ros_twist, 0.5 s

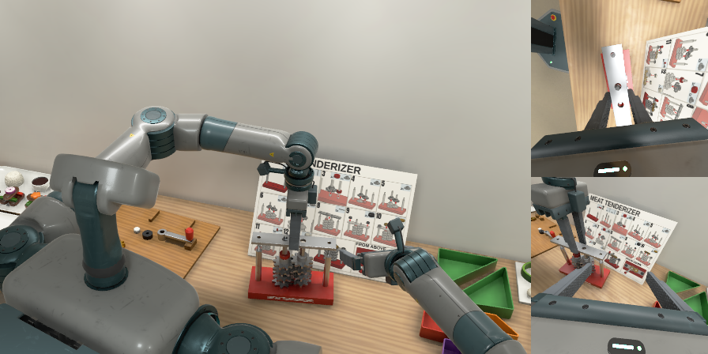R 608 -273 228, 65 53 -54, 63 -78 0, 128. L 617 -70 174, 0 0 -100, 91 41 0, 39. Base. Camera -460 -565 1169, 73 39 -57, 49 -87 2

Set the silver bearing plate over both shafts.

right_twist: {linear: {x: 0.000, y: 0.000, z: 0.000}, angular: {x: 0.00, y: 0.00, z: 0.00}}
right_gripper: {position: 0.128}
left_twist: {linear: {x: 0.000, y: 0.000, z: -0.010}, angular: {x: 0.00, y: 0.00, z: 0.00}}
left_gripper: {position: 0.029}
cmd_vel: {linear: {x: 0.000, y: 0.000}, angular: {z: 0.000}}
